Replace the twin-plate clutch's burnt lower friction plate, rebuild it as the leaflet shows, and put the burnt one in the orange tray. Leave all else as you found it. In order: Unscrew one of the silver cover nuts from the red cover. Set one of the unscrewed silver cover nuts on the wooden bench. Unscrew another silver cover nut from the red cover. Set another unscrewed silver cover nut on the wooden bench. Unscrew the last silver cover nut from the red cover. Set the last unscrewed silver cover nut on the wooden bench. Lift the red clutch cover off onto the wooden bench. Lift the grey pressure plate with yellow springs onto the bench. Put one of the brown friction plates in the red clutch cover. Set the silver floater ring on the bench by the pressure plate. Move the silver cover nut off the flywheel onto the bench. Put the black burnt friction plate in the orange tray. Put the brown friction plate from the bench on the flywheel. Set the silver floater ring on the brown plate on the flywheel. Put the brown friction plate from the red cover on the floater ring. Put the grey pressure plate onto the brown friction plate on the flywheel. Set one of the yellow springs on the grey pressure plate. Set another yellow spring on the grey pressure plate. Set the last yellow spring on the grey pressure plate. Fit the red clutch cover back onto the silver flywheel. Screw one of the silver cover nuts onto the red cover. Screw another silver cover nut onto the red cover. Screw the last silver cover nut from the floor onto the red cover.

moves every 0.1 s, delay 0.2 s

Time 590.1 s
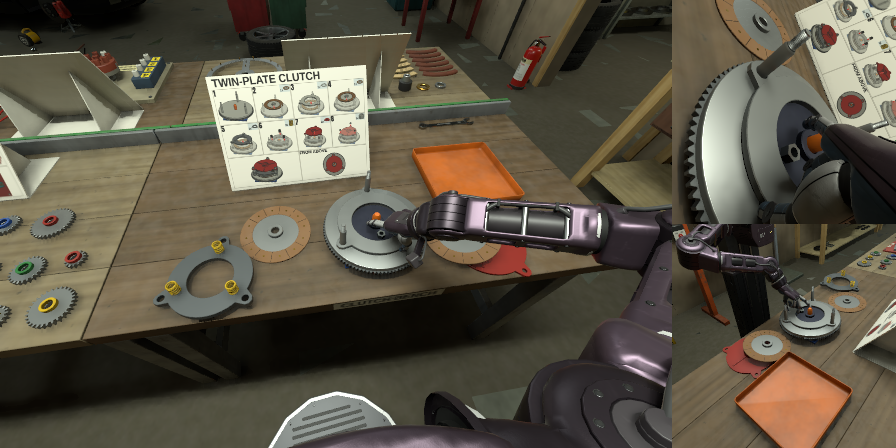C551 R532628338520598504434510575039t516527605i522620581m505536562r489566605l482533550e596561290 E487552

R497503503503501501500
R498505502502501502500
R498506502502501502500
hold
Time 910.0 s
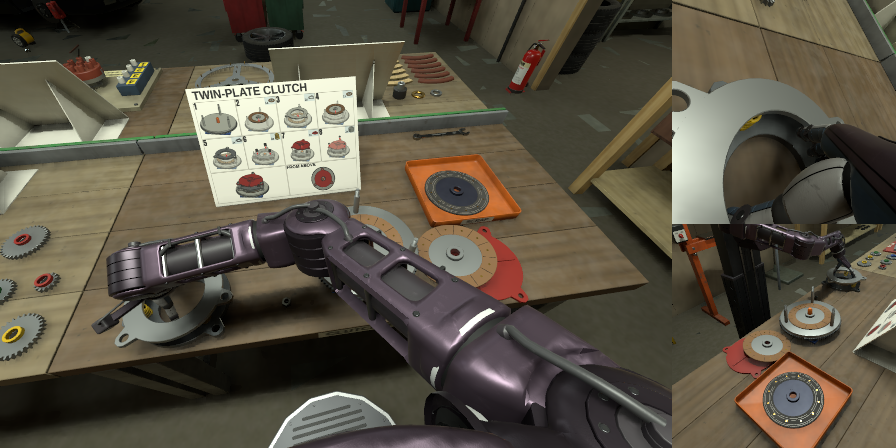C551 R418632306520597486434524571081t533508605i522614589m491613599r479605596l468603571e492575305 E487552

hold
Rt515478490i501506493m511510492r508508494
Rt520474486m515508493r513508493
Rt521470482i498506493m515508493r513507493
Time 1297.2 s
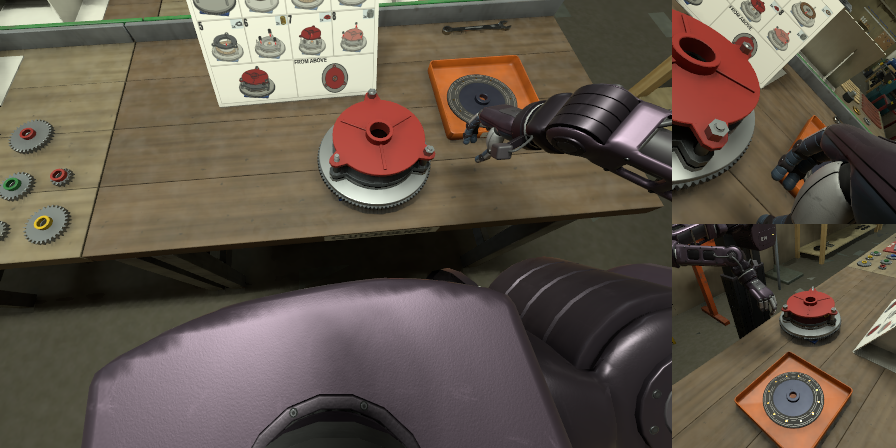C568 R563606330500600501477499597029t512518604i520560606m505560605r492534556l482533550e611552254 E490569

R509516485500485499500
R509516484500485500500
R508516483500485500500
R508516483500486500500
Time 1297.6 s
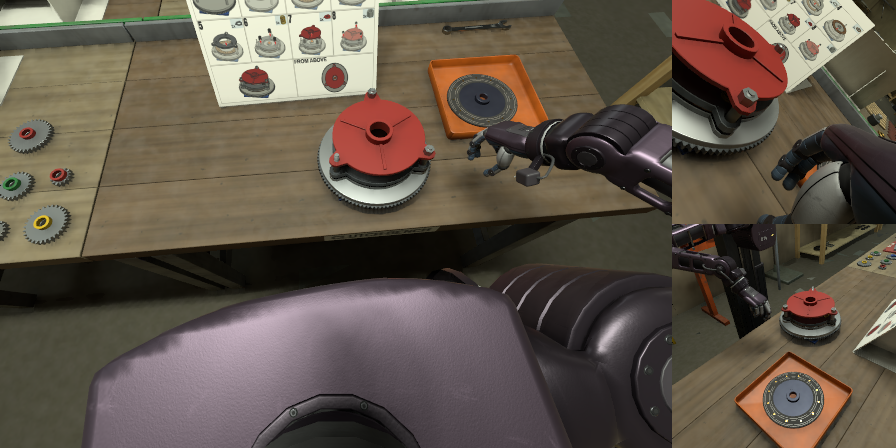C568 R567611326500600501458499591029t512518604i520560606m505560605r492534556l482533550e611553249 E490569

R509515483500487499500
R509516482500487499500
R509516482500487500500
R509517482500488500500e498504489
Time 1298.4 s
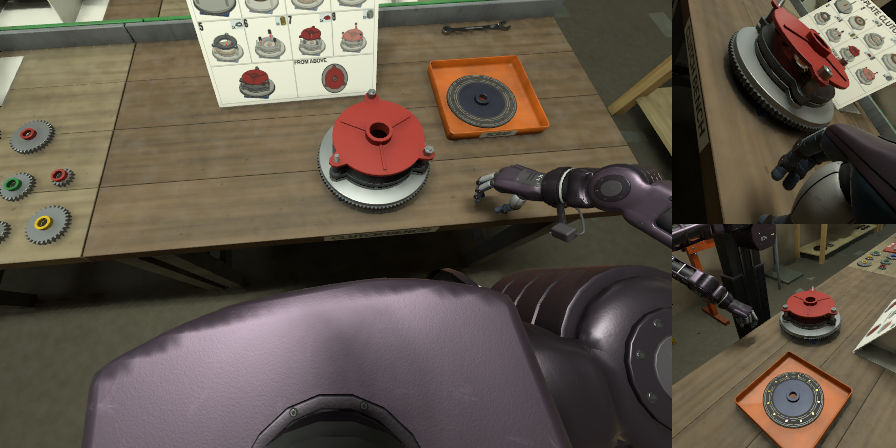C568 R576626310500600501427500568029t512518604i520560606m505560605r492534556l482533550e610554237 E490569

R505511489
R501504496
hold
hold
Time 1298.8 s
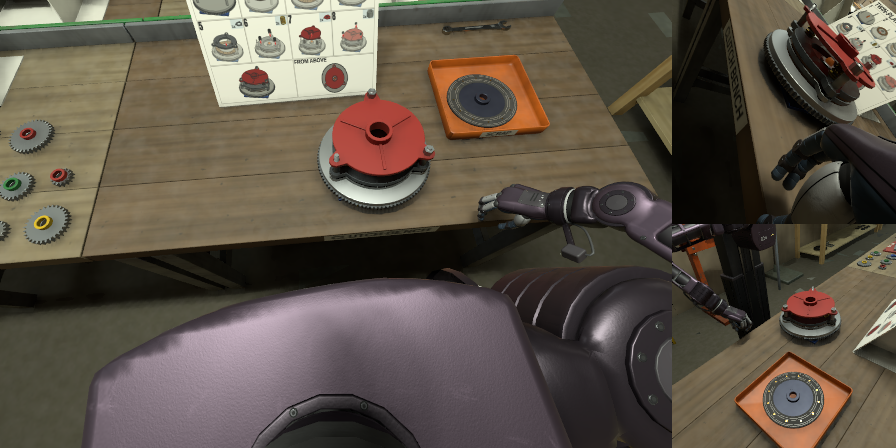C568 R579631305500600501422499562029t512518604i520560606m505560605r492534556l482533550e609555235 E490569

hold
hold
hold
R499500501
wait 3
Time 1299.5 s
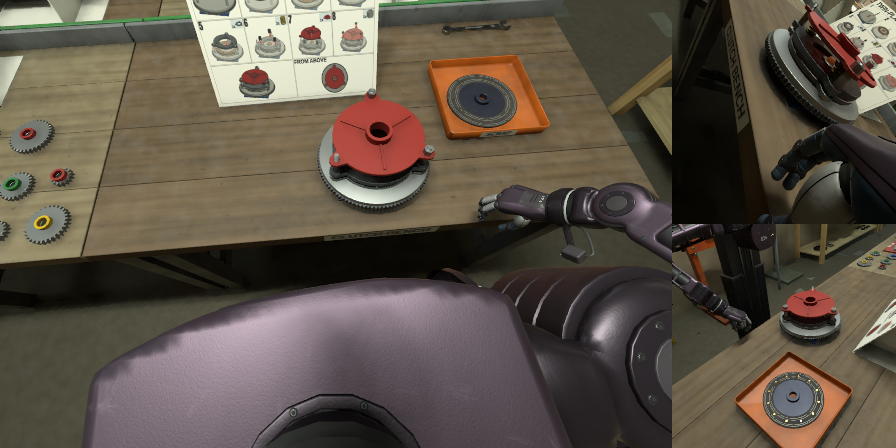C568 R579631305500600501422500562029t512518604i520560606m505560605r492534556l482533550e609555235 E490569

E493499
E473497
E442493
E408489
E378485
E358482
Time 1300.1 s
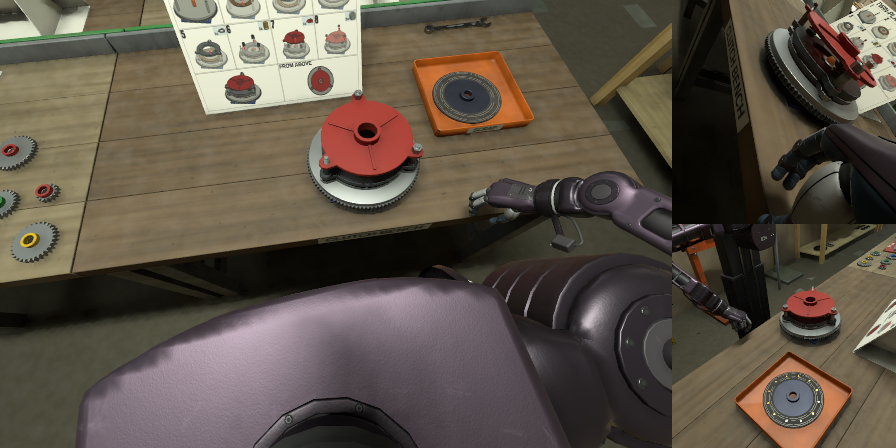C567 R569632315500600501414500551029t512518604i520560606m505560605r492534556l482533550e609555250 E482568

E348481
E350481
E364483
E389486
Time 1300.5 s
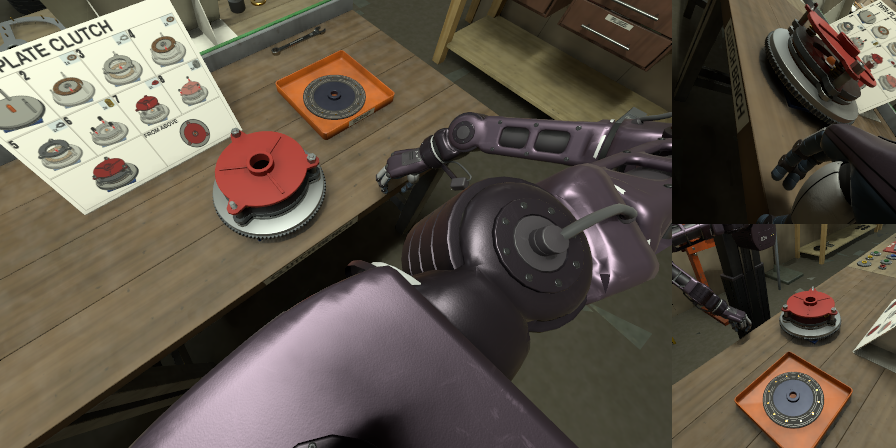C563 R514633341500600501400500495029t512518604i520560606m505560605r492534556l482533550e583556309 E448564

E423491
hold
R499499499
hold
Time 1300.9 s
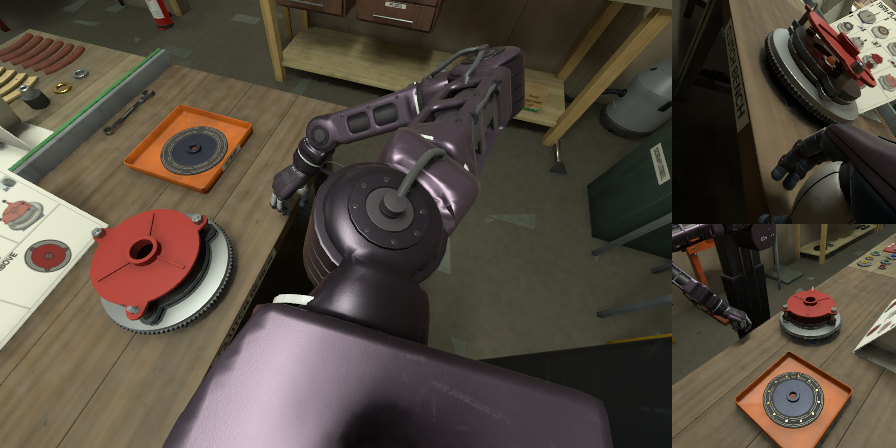C560 R468633338499600500411500454029t512518604i520560606m505560605r492534556l482533550e544557338 E424560

hold
hold
hold
hold
R503499500500495500500
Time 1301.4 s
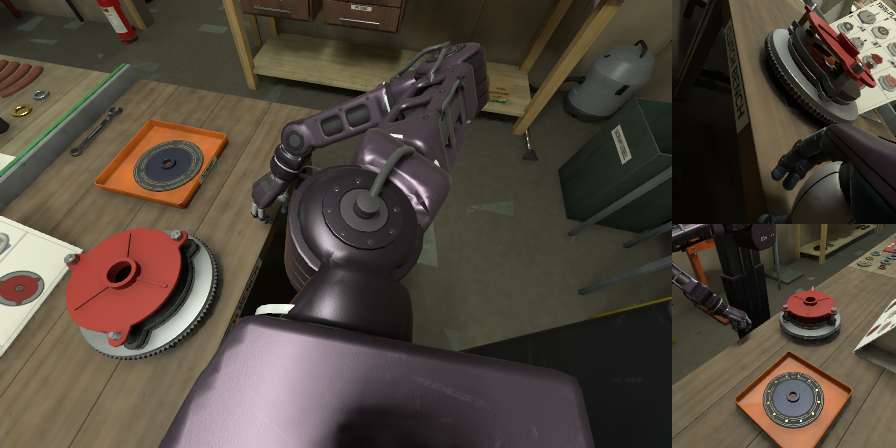C559 R461633336499600500415500448029t512518604i520560606m505560605r492534556l482533550e537557341 E420560

R508498502500490500500
R511498503500488500500
R512498503500487500500
R513497503501486500500
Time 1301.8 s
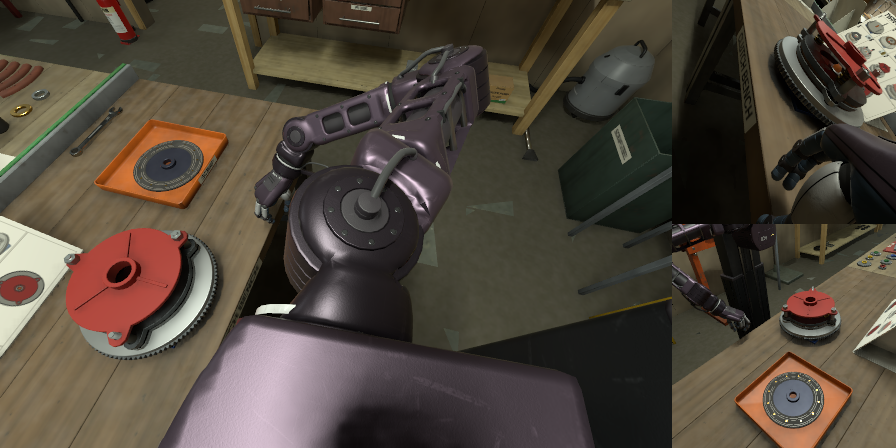C559 R464633337499600500421500439029t512518604i520560606m505560605r492534556l482533550e539558340 E420560

R514497503501485499500
R516497503500484499500
R516498503500483499500
R516498504500482500500
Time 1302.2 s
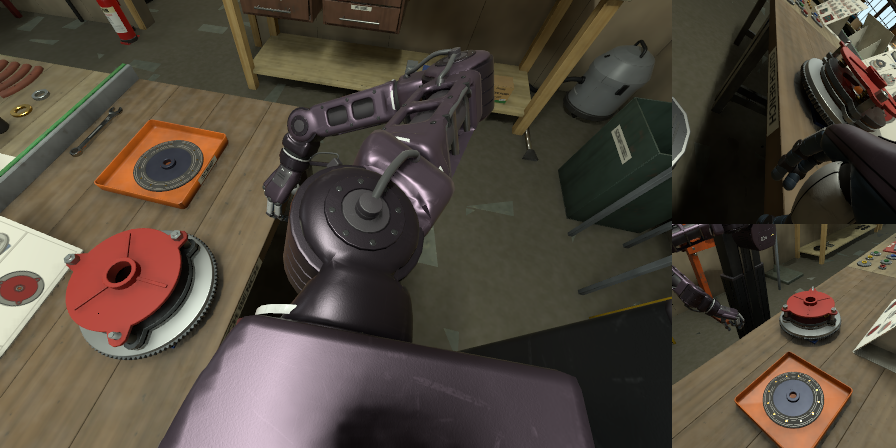C559 R471632338499600501436500423029t512518604i520560606m505560605r492534556l482533550e540558339 E420560

R517497504500482499500
R518497503500482499500
R518498503501481499500e497491503
R517498504501481500500e495487505
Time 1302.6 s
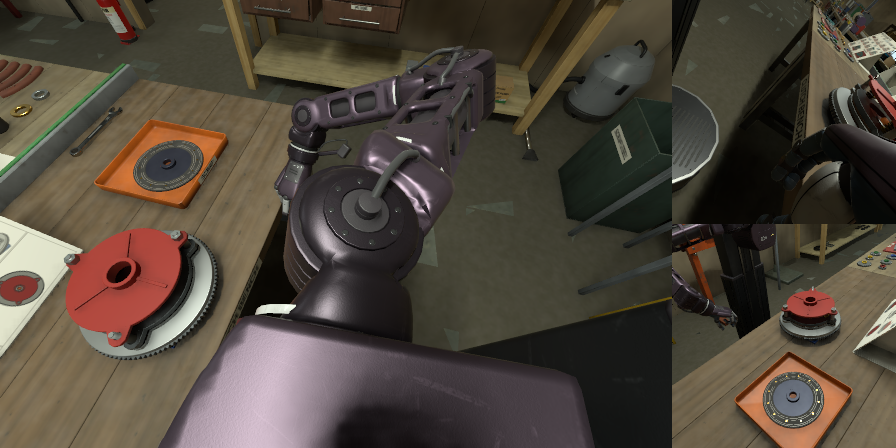C559 R478631340499600501457500410029t512518604i520560606m505560605r492534556l482533550e540557339 E420560

R517498504500482499500e493486506
R517498504500483499500e494487505
R517498504500483499500e494486505
R516499503501483499500e493488505
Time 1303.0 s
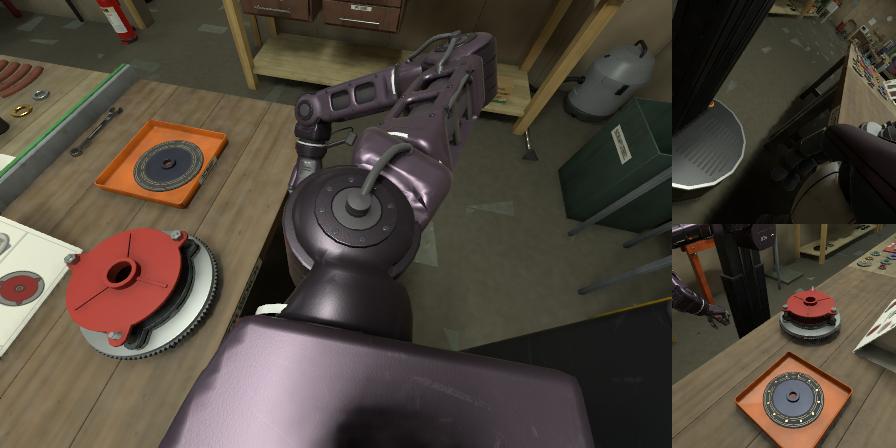C559 R486630342499600501482501402029t512518604i520560606m505560605r492534556l482533550e538553341 E420560

R515499502501484499500e494488504
R513498502500485500500e494488504
R512499502500486500500
R511499502500487499500
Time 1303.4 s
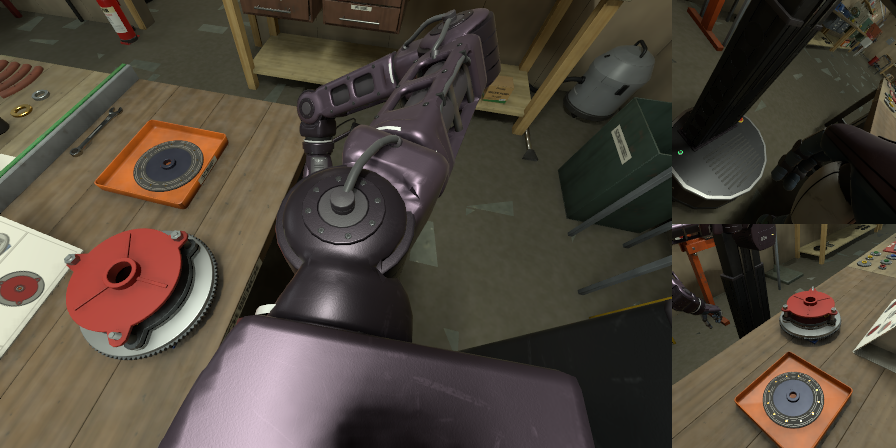C559 R491630343499600501502501400029t512518604i520560606m505560605r492534556l482533550e537549342 E420560

R510499502501489499500
R506499501
R502499500500498500500
hold
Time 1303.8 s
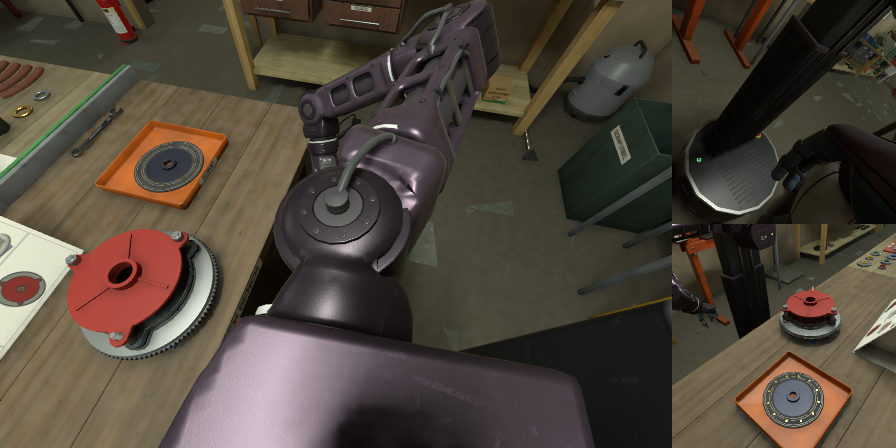C559 R496630344499600502520502402029t512518604i520560606m505560605r492534556l482533550e536547342 E420560

hold
hold
R499501499
R499503499
R499506499e499507500
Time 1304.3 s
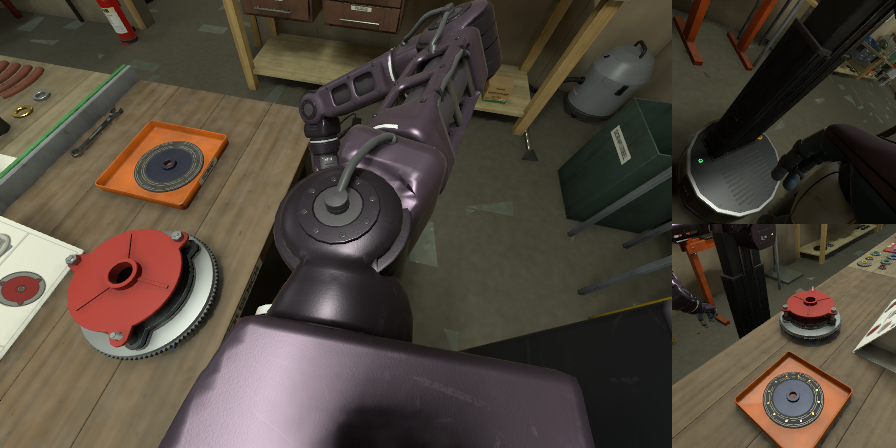C559 R496630344499600501520501402029t512518604i520560606m505560605r492534556l482533550e536546342 E420560

R499509499e500512500
R500513499e501515500
R500516499e500517500
R499519499e499520501
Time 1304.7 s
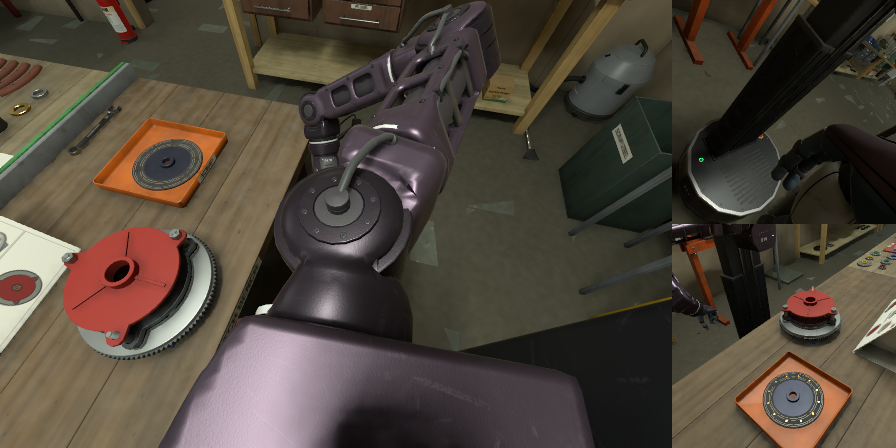C559 R496630344499600501520501402029t512518604i520560606m505560605r492534556l482533550e536546342 E420560

R499522499e498521501
R499525499e497522502
R499525499e497523501
R499524500e499523501
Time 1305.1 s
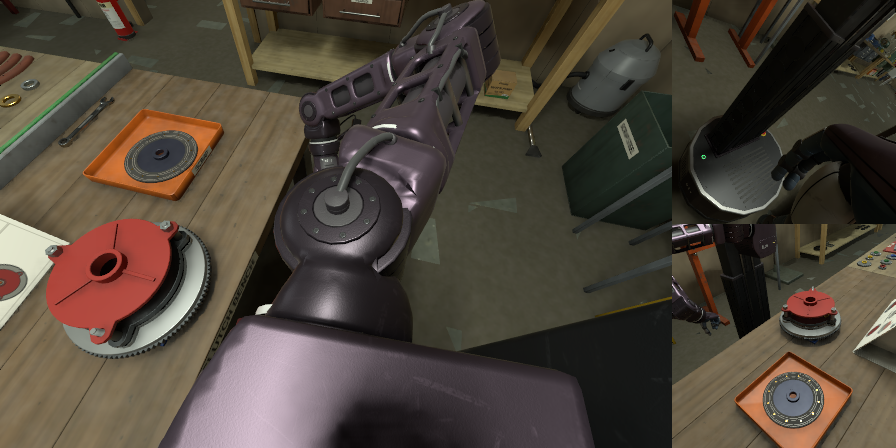C559 R496631344499600501520501402029t512518604i520560606m505560605r492534556l482533550e535547343 E420560

R499522500e500523500
R500523499e500524500
R500522499e500524500
R499522499e500523500
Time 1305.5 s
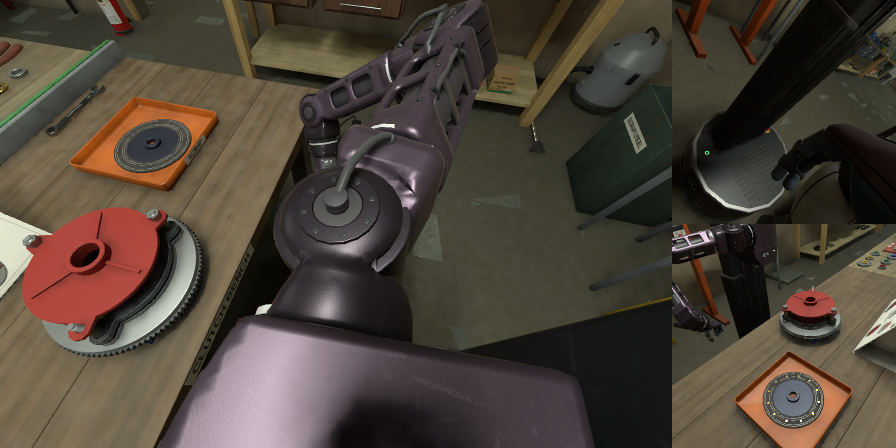C559 R496632344499600501520501402029t512518604i520560606m505560605r492534556l482533550e535547343 E420560

R499522499e499523500
R499523499e499523501
R499522500e499522501
R499522499e500523500
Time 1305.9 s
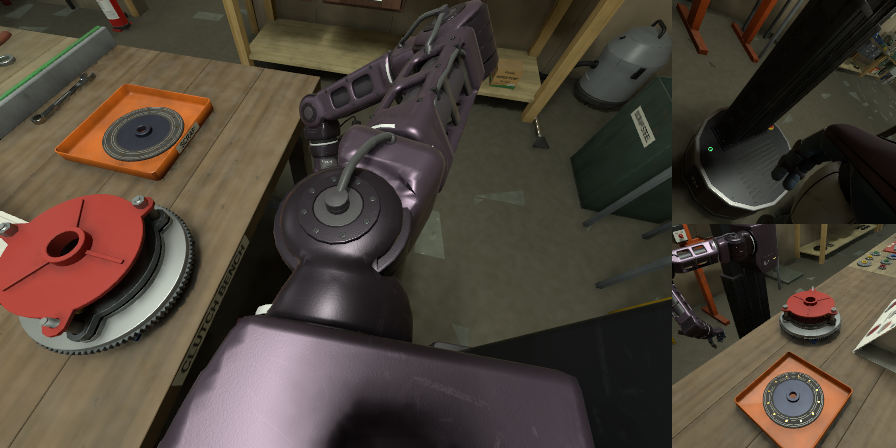C559 R496632344499600501520501402029t512518604i520560606m505560605r492534556l482533550e535546343 E420560

R499522499e500523500
R500523499e499524500
R500522499e499523500
R499519499e500521500
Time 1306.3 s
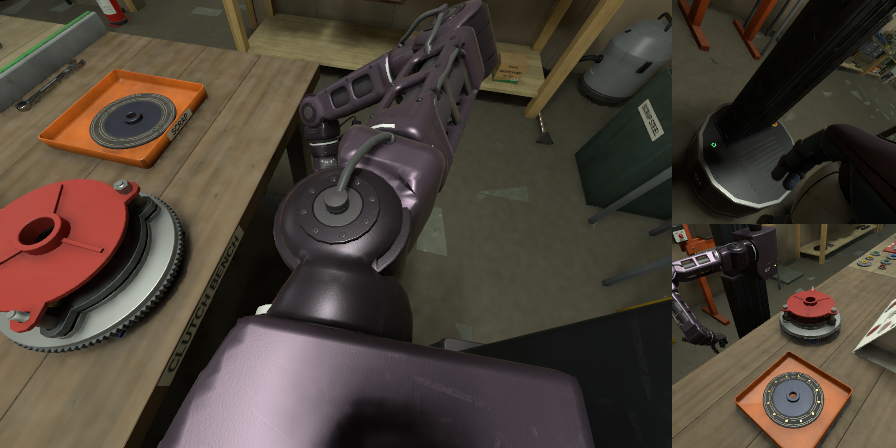C559 R496632344499600501520501402029t512518604i520560606m505560605r492534556l482533550e535547343 E420560

R499518499e499520501
R499520500e499520500
R500519500e500520500
R500519499e499520501
